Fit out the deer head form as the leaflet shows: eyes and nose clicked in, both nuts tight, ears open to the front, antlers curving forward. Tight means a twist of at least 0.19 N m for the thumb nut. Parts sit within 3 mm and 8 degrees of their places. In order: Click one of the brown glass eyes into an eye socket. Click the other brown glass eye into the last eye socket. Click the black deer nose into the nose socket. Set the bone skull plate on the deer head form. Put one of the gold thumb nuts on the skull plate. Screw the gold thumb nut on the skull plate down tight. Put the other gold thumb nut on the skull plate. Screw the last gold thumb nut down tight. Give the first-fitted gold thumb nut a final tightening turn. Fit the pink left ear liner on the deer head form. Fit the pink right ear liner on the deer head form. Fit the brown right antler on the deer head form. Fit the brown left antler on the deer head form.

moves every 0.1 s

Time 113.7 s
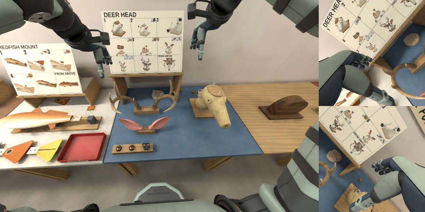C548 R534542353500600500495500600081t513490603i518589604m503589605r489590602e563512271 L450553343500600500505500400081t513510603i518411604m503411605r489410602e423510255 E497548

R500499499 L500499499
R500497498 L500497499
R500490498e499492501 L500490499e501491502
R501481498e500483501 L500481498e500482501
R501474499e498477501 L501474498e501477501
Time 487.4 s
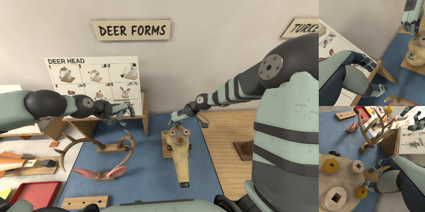C548 R522626324500600500400500502005t511534605i518569605m504534554r492534555e554523288 L466601318524597490462500408041t513487605i520434605m505434605r492466555e390537260 E497548

hold
Rt502511495
Rt502493499
Rt501488500
Rt500484502
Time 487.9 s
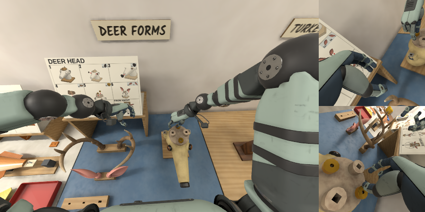C548 R522626324500600500400500502010t512529604i518569605m504534554r492534555e554523288 L466601318524597490462500408041t513487605i520434605m505434605r492466555e390537260 E497548

Rt500490501
hold
hold
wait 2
R502502499
R502504499
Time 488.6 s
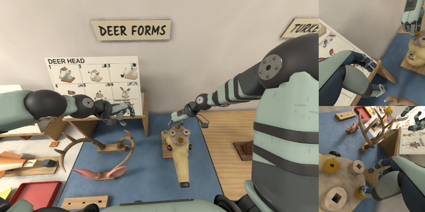C548 R522626324500600500400500502016t512523604i518569605m504534554r492534555e554523288 L466601318524597490462500408041t513487605i520434605m505434605r492466555e390537260 E497548

R500506500
R498506500
R497508500
R496511500
R497511501t499503500
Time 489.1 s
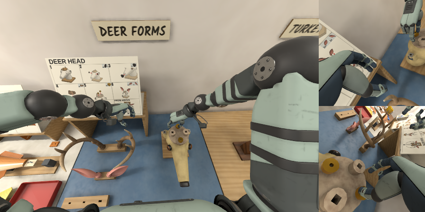C548 R521627325501600501400501502020t513519604i518569605m504534554r492534555e553525290 L466601319524597491462500408041t513487605i520434605m505434605r492466555e390537261 E497548

Rt498507500
Rt498512500
Rt497517499
R500512500499500503500t496520498
R500512500500500507500t495523495
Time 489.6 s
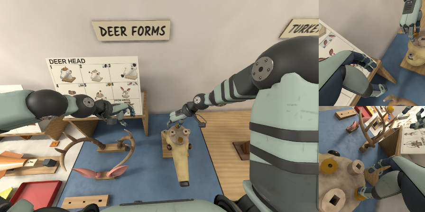C548 R521627326501600500400501503020t514519606i518569605m504534554r492534555e553525291 L466602319524597491462500408041t513487605i520434605m505434605r492466555e390537262 E497548

R499513500500500511500t495523493
R497513501500500514500t493518494
R495514501499499515500t493514494
R494515502500499515500t494512494
R493516503500499514500t495512494
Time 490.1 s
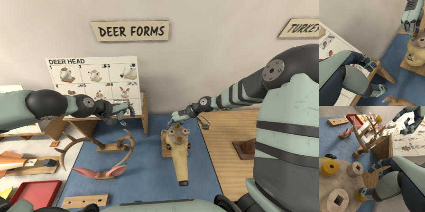C548 R520627326483599501401483503020t511519604i518569605m504534554r492534555e561529294 L465601319523597491462501408041t513487605i520434605m505434605r492466555e389537262 E497548

R492516503500500511500t497516494
Rt497519495
Rt499517497
Rt502509499
R499500499t505503500
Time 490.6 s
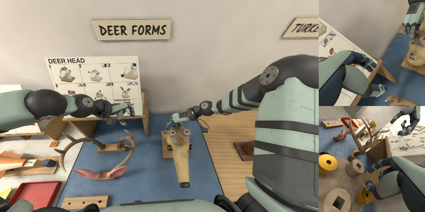C549 R519630325475597500403475503001t510538598i518569605m504534554r492534555e567534294 L466602318524597490462500408041t513487605i520434605m505434605r492466555e391537259 E497548

R503492495t505501500
R503486496500499500500t502501499
R496485500500499494500t497502499
R488488504500499489500t495501499
R482495506500498487500t495501499
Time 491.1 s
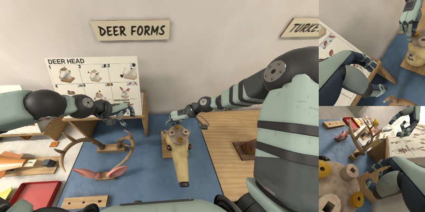C548 R517625326482598500402482502000t511540597i518569605m504534554r492534555e561528292 L465601318524597491462500408041t513487605i520434605m505434605r492466555e389537260 E497548

R481500506500498487500
R484502505500498488500
R488501504500499491500
R494500501500500495500
R498500500
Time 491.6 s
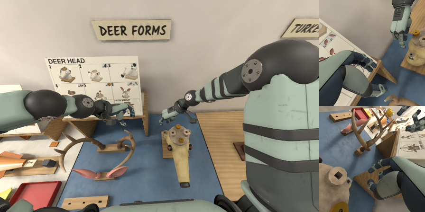C548 R511626328500600499400500499000t509541596i518569605m504534554r492534555e549526290 L466601318524597490462500408041t513487605i520434605m505434605r492466555e391537260 E497548

R501500499
hold
hold
hold
Rt502477507
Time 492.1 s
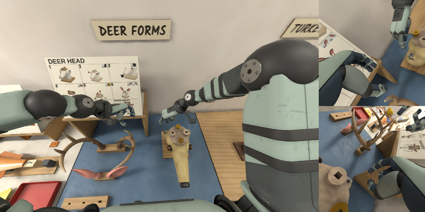C548 R511626328500600500400500499000t509540597i518569605m504534554r492534555e549526290 L466601318524597490462500408041t513487605i520434605m505434605r492466555e390537260 E497548

Rt504470508
Rt506471507
Rt505476503
Rt502481500
Rt500482498
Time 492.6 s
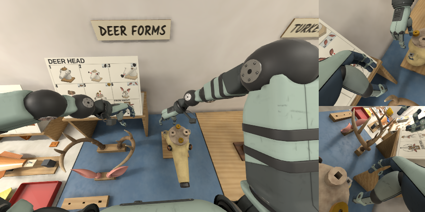C548 R511626328500600500400500499039t514500605i518569605m504534554r492534555e549526290 L466601318524597490462500408041t513487605i520434605m505434605r492466555e390537260 E497548

Rt499484497
Rt499486496
hold
hold
R503504499501500496500
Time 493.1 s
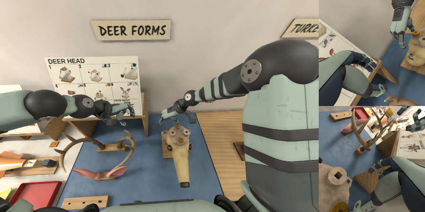C548 R511626328500600500400500499055t513484601i518569605m504534554r492534555e549526290 L466601318524597490462500408041t513487605i520434605m505434605r492466555e390537260 E497548

R505508500501500492500
R504508499500499492500
R503506499500500495500
R504508499500500497500
R506510499
